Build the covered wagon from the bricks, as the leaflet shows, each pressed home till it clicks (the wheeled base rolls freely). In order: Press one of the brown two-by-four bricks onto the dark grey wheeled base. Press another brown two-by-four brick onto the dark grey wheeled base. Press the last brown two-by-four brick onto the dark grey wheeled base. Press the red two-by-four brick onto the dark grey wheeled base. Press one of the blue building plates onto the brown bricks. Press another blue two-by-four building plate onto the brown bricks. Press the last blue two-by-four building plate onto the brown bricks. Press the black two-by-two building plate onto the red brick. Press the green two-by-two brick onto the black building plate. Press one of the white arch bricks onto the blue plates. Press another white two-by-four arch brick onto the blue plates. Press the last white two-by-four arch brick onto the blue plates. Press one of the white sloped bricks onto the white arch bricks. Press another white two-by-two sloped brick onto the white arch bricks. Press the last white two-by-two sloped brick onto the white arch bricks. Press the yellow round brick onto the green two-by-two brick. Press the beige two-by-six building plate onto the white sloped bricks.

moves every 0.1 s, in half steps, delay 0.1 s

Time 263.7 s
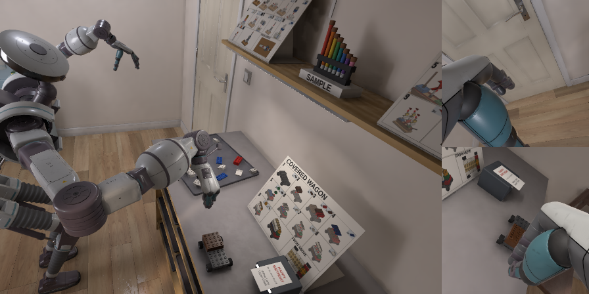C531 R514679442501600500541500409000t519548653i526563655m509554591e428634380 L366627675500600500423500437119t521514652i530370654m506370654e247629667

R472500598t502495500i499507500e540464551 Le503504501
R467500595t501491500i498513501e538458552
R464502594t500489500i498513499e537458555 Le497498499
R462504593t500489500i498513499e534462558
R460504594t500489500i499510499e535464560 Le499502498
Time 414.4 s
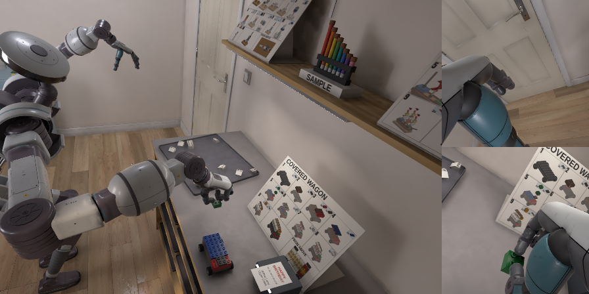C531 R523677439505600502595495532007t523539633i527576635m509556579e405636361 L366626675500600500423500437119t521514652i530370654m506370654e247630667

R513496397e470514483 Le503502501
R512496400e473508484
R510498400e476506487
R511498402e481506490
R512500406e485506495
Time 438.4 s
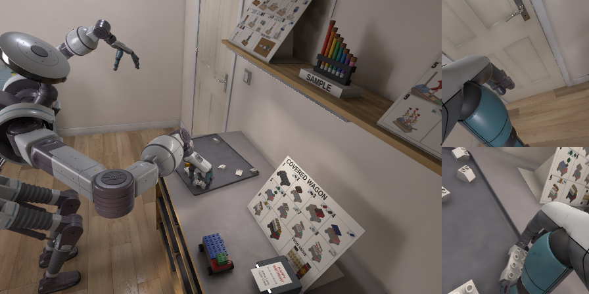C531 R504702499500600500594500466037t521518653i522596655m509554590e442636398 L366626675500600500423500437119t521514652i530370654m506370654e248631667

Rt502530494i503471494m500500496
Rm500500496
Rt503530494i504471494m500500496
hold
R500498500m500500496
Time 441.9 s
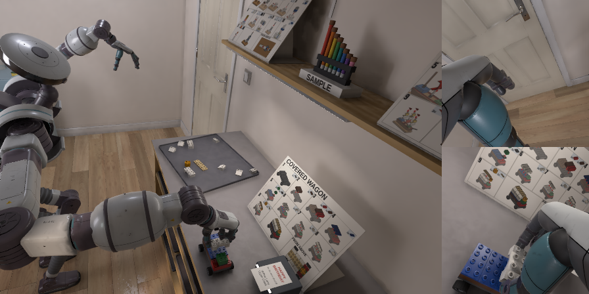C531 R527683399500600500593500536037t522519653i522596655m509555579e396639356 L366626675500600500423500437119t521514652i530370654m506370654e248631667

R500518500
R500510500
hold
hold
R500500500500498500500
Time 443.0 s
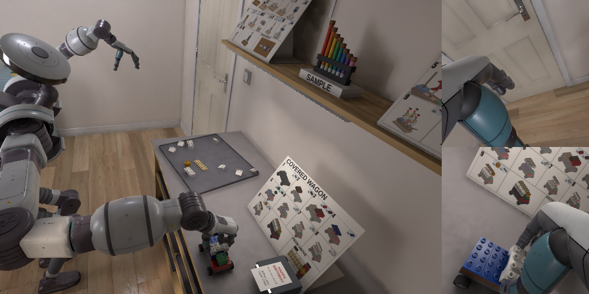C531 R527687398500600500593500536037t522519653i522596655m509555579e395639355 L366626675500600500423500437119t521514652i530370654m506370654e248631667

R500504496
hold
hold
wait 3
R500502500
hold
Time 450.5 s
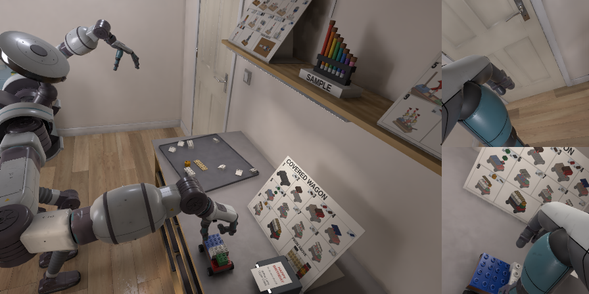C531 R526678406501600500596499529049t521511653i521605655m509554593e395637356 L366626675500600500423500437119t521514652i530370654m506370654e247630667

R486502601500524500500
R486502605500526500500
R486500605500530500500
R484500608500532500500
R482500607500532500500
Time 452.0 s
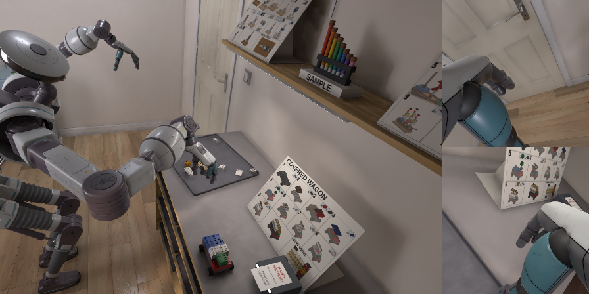C531 R506681487501600501582500443049t521511653i521605655m509554593e439633393 L366627674500600500423500437119t521514652i530370654m506370654e247629667

R449512593499528503500e553488598
R451514593499528503500e547462600
R455514585499524503500e539450594
R461512578499518503500e530448587
R469520560499514503500e520454572 Le500502500
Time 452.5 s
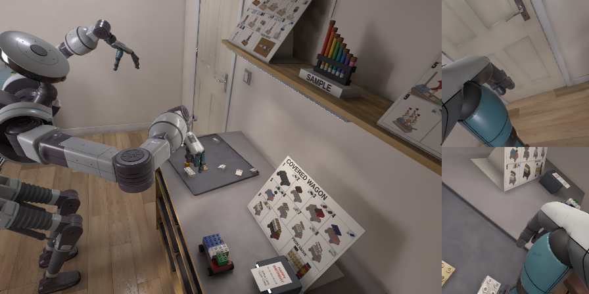C531 R493685512500600500566500425049t521511653i521605655m509554593e452628418 L366627675500600500423500437119t521514652i530370654m506370654e247630667

R476528545500512500500e514458555
R485536523e504466535
R493532509501502502500e501472519
R496524501e500478511 Le497500499
R497516499e499486509
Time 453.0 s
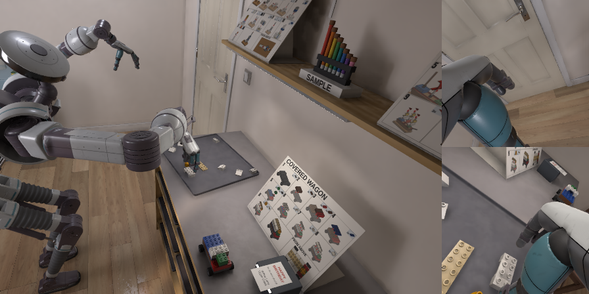C531 R489693520500600500560500420049t521511653i521605655m509554593e455617431 L366626675500600500423500437119t521514652i530370654m506370654e247629667

R498506501e499492503
hold
hold
hold
R502502499
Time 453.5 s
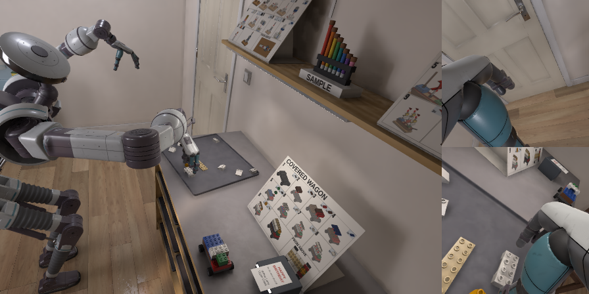C531 R488694520500600500560500420049t521511653i521605655m509554593e455615432 L366626675500600500423500437119t521514652i530370654m506370654e247630667

R502506499
R500510500
R499512498500502500500
R499512498
R499512498
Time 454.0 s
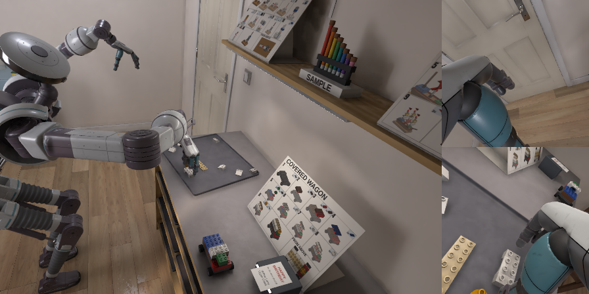C531 R488696520500600500559500420049t521511653i521605655m509554593e455616432 L366626675500600500423500437119t521514652i530370654m506370654e247630667

R500512500
R500512500
R500512500
R500512500
R500512500
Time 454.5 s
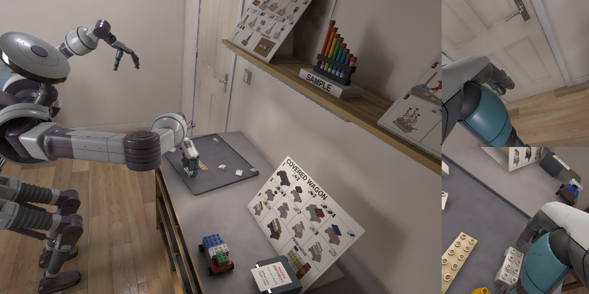C531 R488699520500600500559500420049t521511653i521605655m509554593e456618432 L366626675500600500423500437119t521514652i530370654m506370654e247630667

R500510500
R500510500
R502508499
R502506499
hold
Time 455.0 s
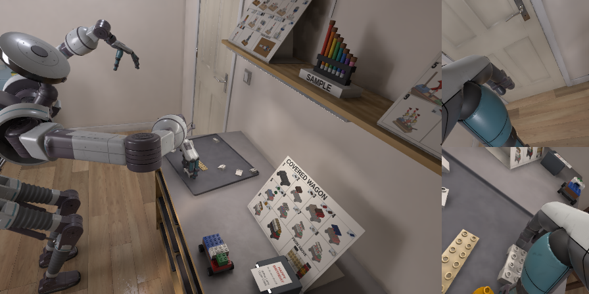C531 R489702519500600500559500420049t521511653i521605655m509554593e456620433 L366626675500600500423500437119t521514652i530370654m506370654e247630667

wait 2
Rt500504500i500497500
Rt500506500i500495500
Rt500502500i500498500
Rt500509500i501491500m500500498
Rt500501500i500498500m499500500
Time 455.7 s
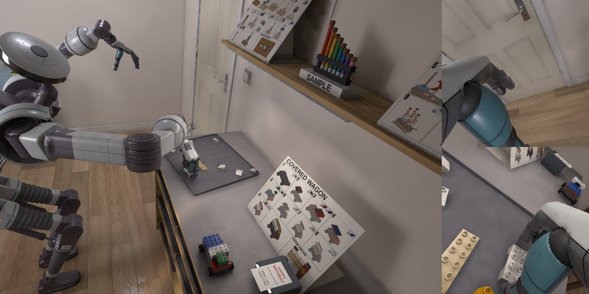C531 R489702519500600500559500420043t521515653i521601655m509554593e456620433 L366626675500600500423500437119t521514652i530370654m506370654e247630667

Rt500506500i500494500m500500499
Rt501513499i501487499m500500497
Rt502523497i503478497m500500496
R500498500t502527495i504474495m500500496
Rt502530494i504471494m500500496
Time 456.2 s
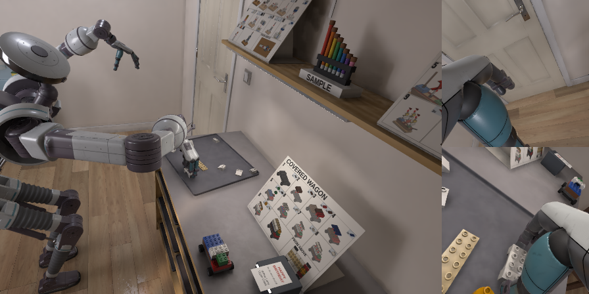C531 R489702519500600500559500420037t522519653i522597655m508554589e456620433 L366626675500600500423500437119t521514652i530370654m506370654e247630667

R500498500m500500496
Rm500500496
Rm500500496
hold
Rm500500496
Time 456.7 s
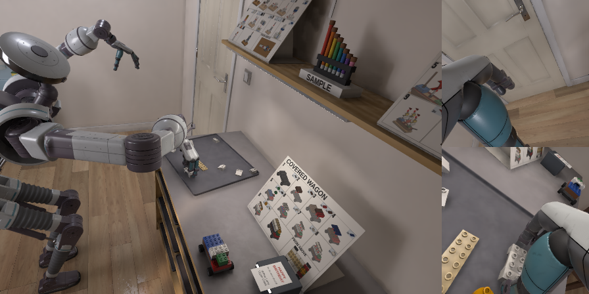C531 R489702519500600500559500420036t521519653i522597655m508554583e456620433 L366626675500600500423500437119t521514652i530370654m506370654e247630667

hold
hold
R500494500m500502499e498490501
R498488501
R498476501
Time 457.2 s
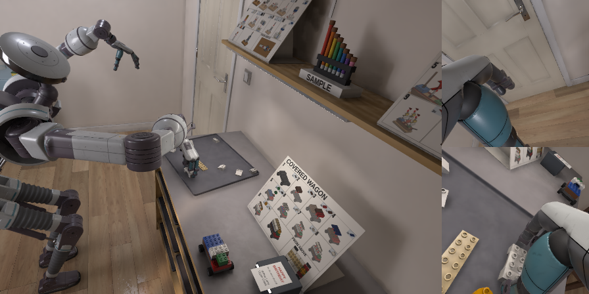C531 R489701519500600500559500420037t521519653i522597655m508555579e456619433 L366627675500600500423500437119t521514652i530370654m506370654e247631667

R500466500
R503454497500498500500
R505448490500496500500
R514446476500490500500e485474465
R523448458500486500500e479476448
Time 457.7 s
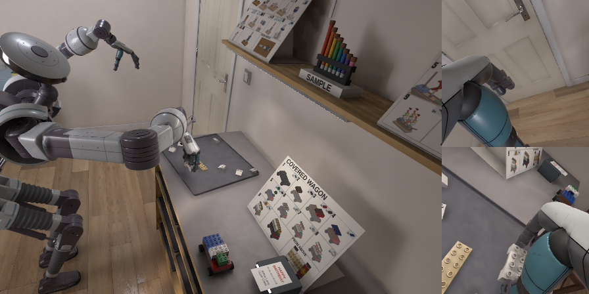C531 R489690518500600500561500421037t521519653i522597655m508556579e454615430 L366627675500600500423500437119t521514652i530370654m506370654e247631667

R533458439500482500500e471486427
R539472422500478500500e465502411 Le500500500
R547478412500474500500e460510402
R550484411500472500500e455516401
R548492410500470500500e452524405
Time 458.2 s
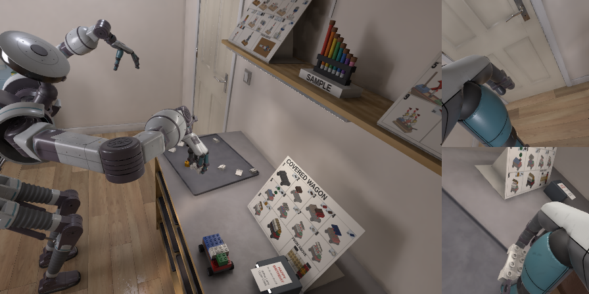C531 R500681499499600500576500435037t521519653i522597655m508556579e446613410 L367626675500600500423500437119t521514652i530370654m506370654e247629667

R547490412502468499500e446528407
R544488411501466497500e443538408
R541494408501466497500e442552413
R538492407501466497500
R532494407502466499500
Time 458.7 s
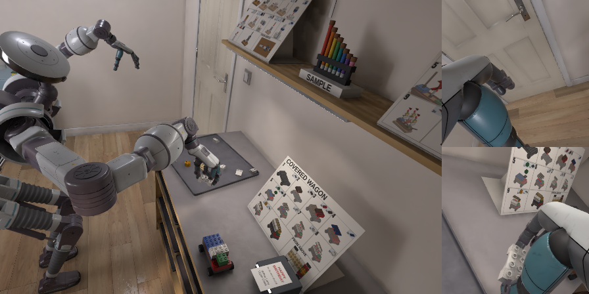C531 R512678475499600500592501461037t521519653i522597655m508556579e432622386 L366626675500600500423500437119t521514652i530370654m506370654e247630667

R530494408502464499500
R530494408502464499500
R525496406502466499500
R521496401501466497500t504529494
R517498400501468497500
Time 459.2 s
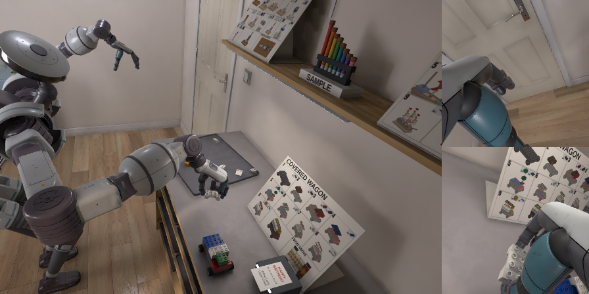C531 R519677450499600500600501493037t521519653i522597655m508556579e416631369 L366627675500600500423500437119t521514652i530370654m506370654e246629667

R514498399502468499500
R510498400500470500500
R510494400500472500500
R506494402500474500500e462524478
R505496404502476499500e468524482
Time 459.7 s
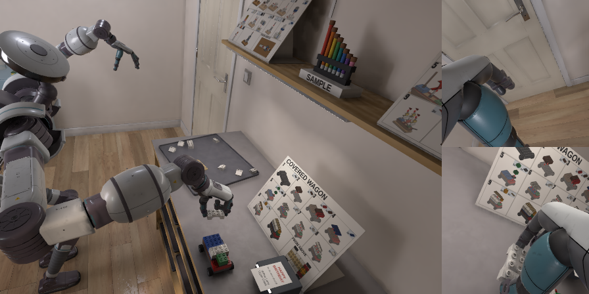C531 R522675423500600500598500521037t523520653i522597655m508556579e401637359 L366626675500600500423500437119t521514652i530370654m506370654e247629667

R507504414502482499500
R508510429500486500500
R504530452498490501500
R500542472500494500500
R500542489
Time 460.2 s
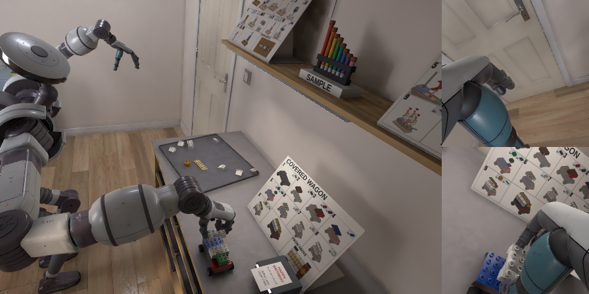C531 R523679405500600500594500535037t523520653i522597655m508556579e395641355 L366626675500600500423500437119t521514652i530370654m506370654e247630667

R499532498
R498520501t501529494
R498512501
R500506500
hold
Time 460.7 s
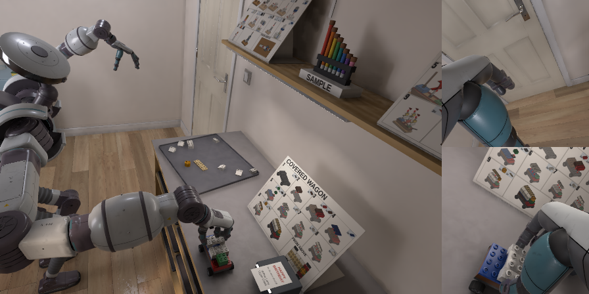C531 R523686404500600500593500536037t522520653i522597655m508556579e393642355 L366626675500600500423500437119t521514652i530370654m506370654e247630667

hold
R500500500500498500500
hold
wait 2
R502502499
R503506501
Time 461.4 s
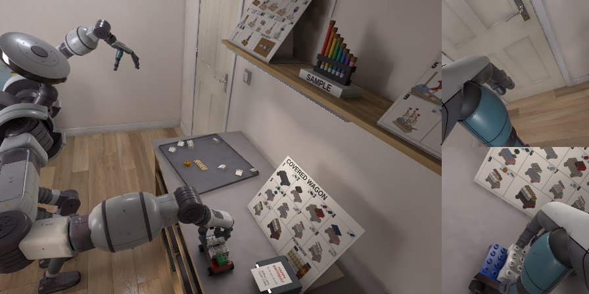C531 R523686404500600500593500536037t522520653i522597655m508556579e393642355 L366626675500600500423500437119t521514652i530370654m506370654e247630667

R503506501497498499500
R502504499
R502502499
hold
hold
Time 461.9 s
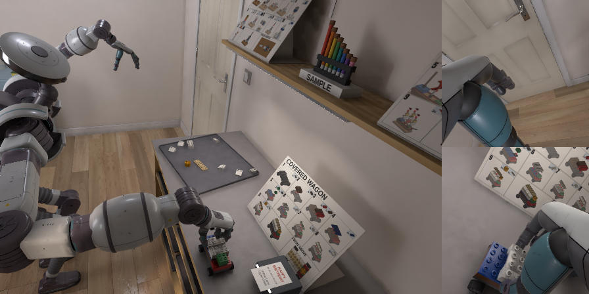C531 R524687404500600499593500537037t522520653i522597655m508556579e394642355 L366626675500600500423500437119t521514652i530370654m506370654e247630667

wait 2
R502500499502500499500
hold
R499502498
R500504500
R500504500
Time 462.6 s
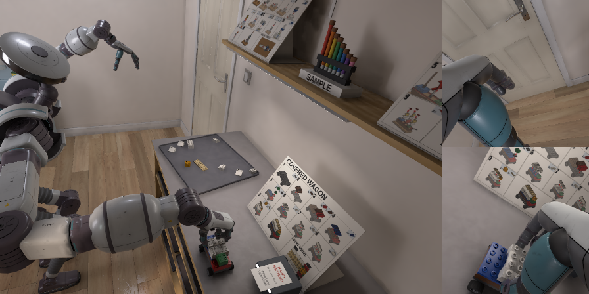C531 R524688404501600500593499537037t522520653i522597655m508556579e394642355 L366626675500600500423500437119t521514652i530370654m506370654e247630667

hold
R500502500
R500504500
R500506500
hold
R500500500
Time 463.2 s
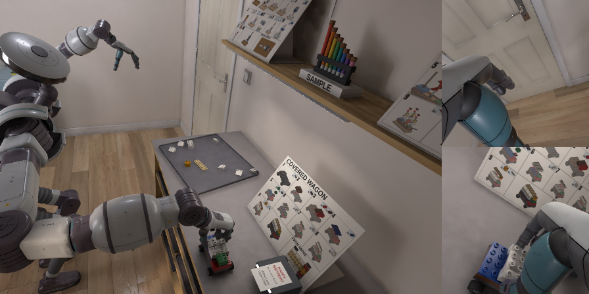C531 R524688404501600500593499537037t522520653i522597655m508556579e394642355 L366626675500600500423500437119t521514652i530370654m506370654e247630667

hold
hold
hold
hold
hold
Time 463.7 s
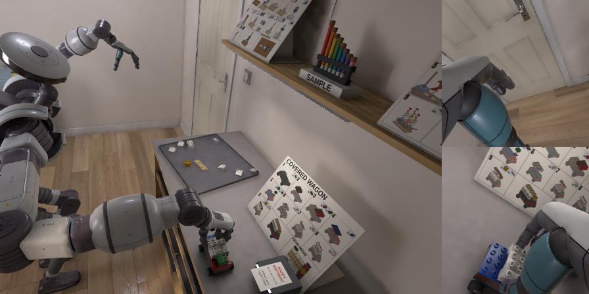C531 R524688404501600500593499537037t522520653i522597655m508556579e394642355 L366626675500600500423500437119t521514652i530370654m506370654e247630667

hold
R500498500
R499496498
hold
hold
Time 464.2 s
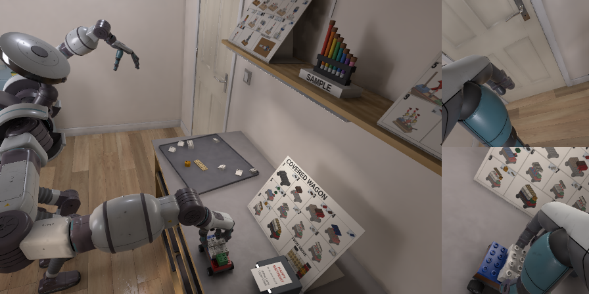C531 R524687404501600500593499537037t522520653i522597655m508556579e394642355 L366626675500600500423500437119t521514652i530370654m506370654e247630667

hold
hold
R501500497
hold
R500500500
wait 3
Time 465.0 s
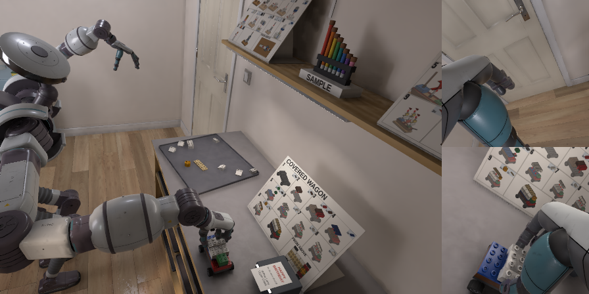C531 R524687403501600500593499537037t522520653i522597655m508556579e394642355 L366626675500600500423500437119t521514652i530370654m506370654e247630667

hold
R500500500498498501500
R500502500
R500502500
R500504500
R500504500
R500504500
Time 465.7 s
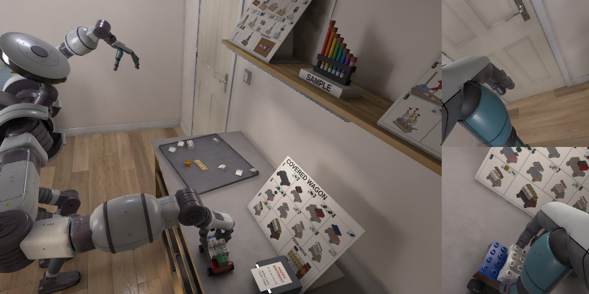C531 R524688403500600499592500538037t522520653i522597655m508556579e394641355 L366626675500600500423500437119t521514652i530370654m506370654e247630667

R500504500t501529494
hold
R500506500
hold
R500500500
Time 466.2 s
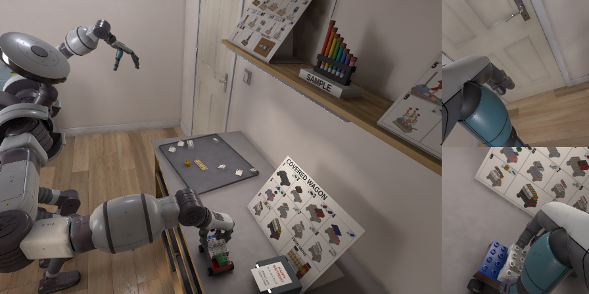C531 R524688403501600499593500538037t522520653i522597655m508556579e394641355 L366626675500600500423500437119t521514652i530370654m506370654e247630667

hold
hold
hold
hold
hold
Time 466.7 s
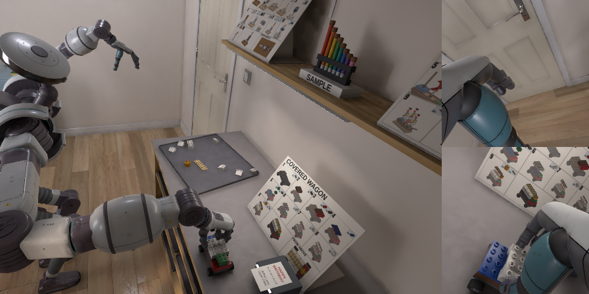C531 R524688403500600499593500538037t522520653i522597655m508556579e394641355 L366626675500600500423500437119t521514652i530370654m506370654e247630667

R502502499
R502506499
R500512500
R500518500501500502500
R502520499
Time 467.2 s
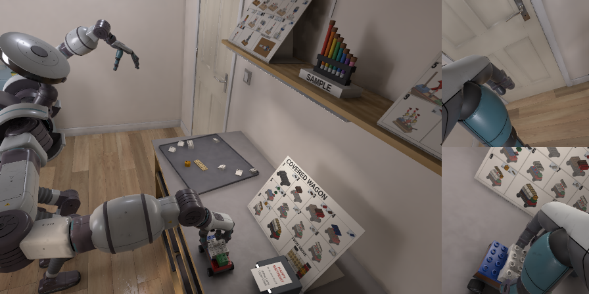C531 R524689403501600499593500538037t522519653i522597655m508556579e394641355 L366626675500600500423500437119t521514652i530370654m506370654e247630667

R502518499
R499522498
R501524497
R501526497
hold
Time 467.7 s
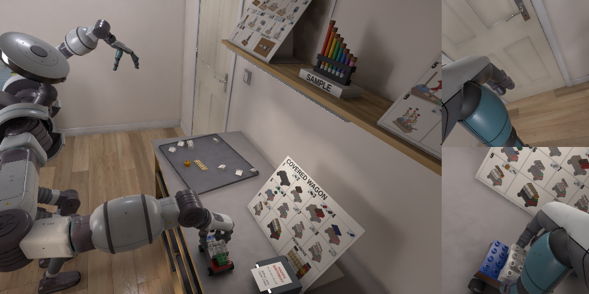C531 R524689404500600500593500538037t521519653i522597655m508556579e394641355 L366627675500600500423500437119t521514652i530370654m506370654e247630667

R501528497
hold
hold
hold
R501530497
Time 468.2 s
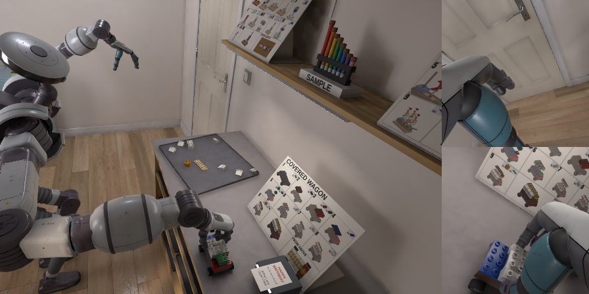C531 R524689404501600500593500538037t521519653i522596654m508556579e394641355 L366627675500600500423500437119t521514652i530370654m506370654e247630667

hold
hold
hold
R503510497
R501514497
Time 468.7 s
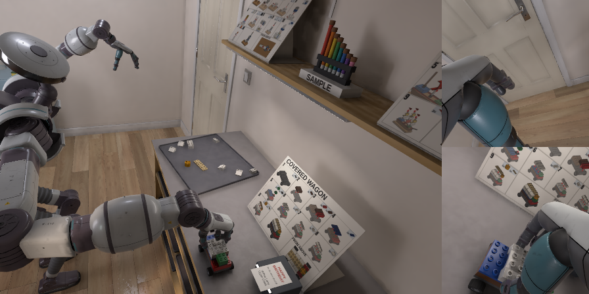C531 R524689404501600500593500538037t521519653i522596654m508556579e394641355 L366627675500600500423500437119t521514652i530370654m506370654e247630667

R501512497
R499506498
R500502500
R500500500
hold
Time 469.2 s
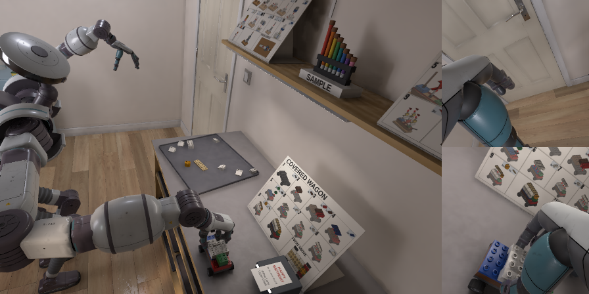C531 R524689403500600500593500538037t521519653i522596654m508556579e394641355 L366626675500600500423500437119t521514652i530370654m506370654e247630667

hold
hold
Rt501515498i502485498
Rt501500500i500499500
Rt500499500i500501500
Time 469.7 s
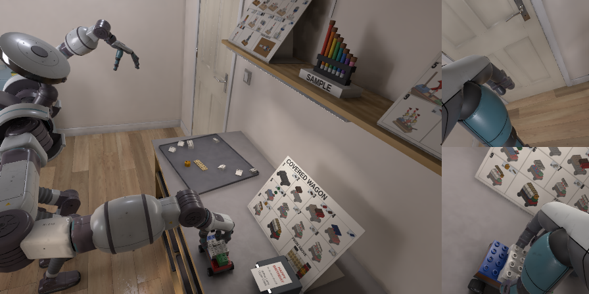C531 R524689403500600500593500538037t521519653i522596654m508556579e394641355 L366626675500600500423500437119t521514652i530370654m506370654e247630667

hold
Rt500499500i500501500
hold
Rt500495500i500504500m500500501
Rt500493500i500507500m500499506
Rt500495500i500506500m500500507
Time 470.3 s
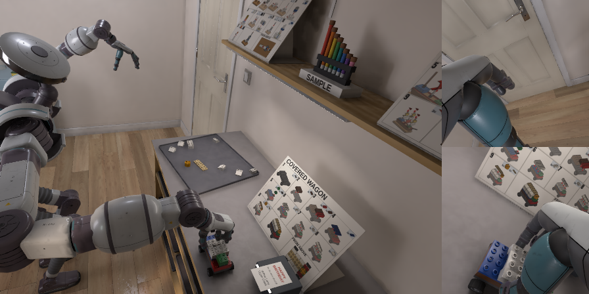C531 R524689403500600500593500538043t522515653i522600655m508556579e394641355 L366626675500600500423500437119t521514652i530370654m506370654e247630667

Rt500498500i500502500m500500507
Rm500500507
Rm500499506
Rm500499505
hold
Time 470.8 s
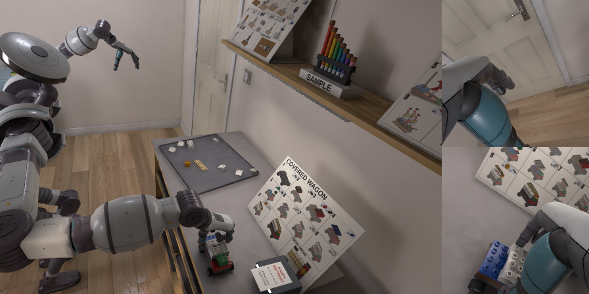C531 R524689403500600500593500538050t521510653i522605655m508555590e394641355 L366626675500600500423500437119t521514652i530370654m506370654e247630667

hold
R500494500
R500488500
R500476500
R501466502
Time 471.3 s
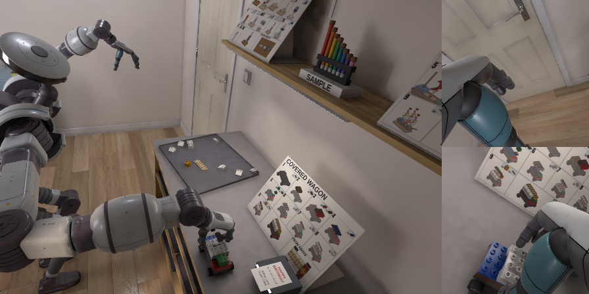C531 R524687403500600500593500538049t521510653i522605655m508555593e394641355 L366626675500600500423500437119t521514652i530370654m506370654e247630667

R499456515500498500500
R498454535500494500500
R497470561500490500500
R496488580500488500500
R497500595500484500500
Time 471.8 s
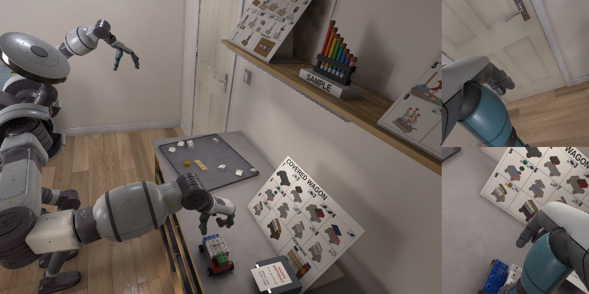C531 R524678413500600500590500543049t521510653i522605655m508555593e397640356 L366626675500600500423500437119t521514652i530370654m506370654e247630667

R496502604500482500500
R496502606500480500500
R494500606500478500500t500502500i500499500
R490500606501478502500t500501500
R487500603501478502500t500502500i500499500
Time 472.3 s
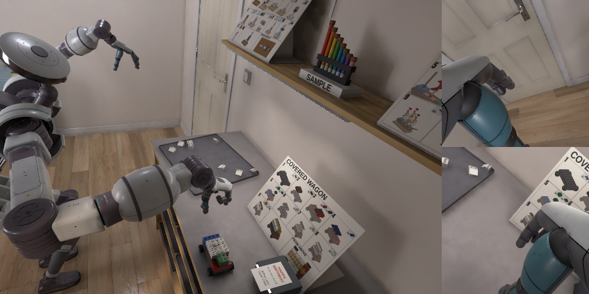C531 R522678441500600499581500558048t522511653i522605655m508555593e407637362 L366626675500600500423500437119t521514652i530370654m506370654e247630667

R486502601502476499500t500501500
R485502604502474499500e541484532 Le499500498
R481504605500472500500t500501500i500499500e543482535
R479502604500472500500e544484537
R476508603501472502500e544488539
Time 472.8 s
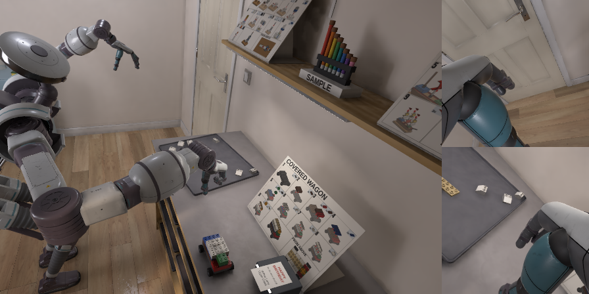C531 R518679469500600499565501576047t522512653i522604655m508555593e418633371 L366626675500600500423500437119t521514652i530370654m506370654e247630667

R478504602503472501500e546488543
R476506603502472499500e544488545
R475508605502472499500e546490549
R473508606501472502500e548490555
R472508604501472502500e547492559
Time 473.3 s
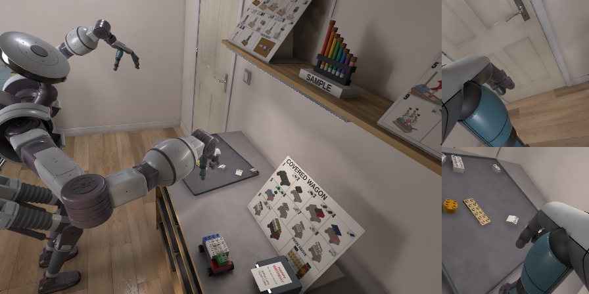C531 R511680497500600499543501590046t522513653i522603655m508555593e430630383 L366626675500600500423500437119t521514652i530370654m506370654e247630667

R472504602502472499500e546494560
R473504600502472499500e544494563
R471504600500472500500e544496567
R469504601501472502500e543496570 Le497496499
R467506602501472502500e539498571
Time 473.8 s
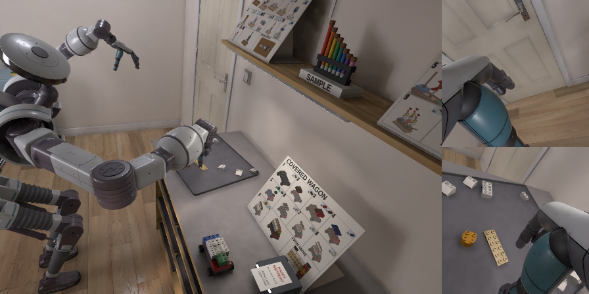C531 R504682524500600499518501598046t522513653i522603655m508555593e443628400 L366626675500600500423500437119t521514652i530370654m506370654e248631667

R466508600502474499500e538498575
R466508598502476499500e533500573
R468504599500476500500e533504579
R469502601500476500500e531500584 Le500498500
R465512602500478500500e528506588
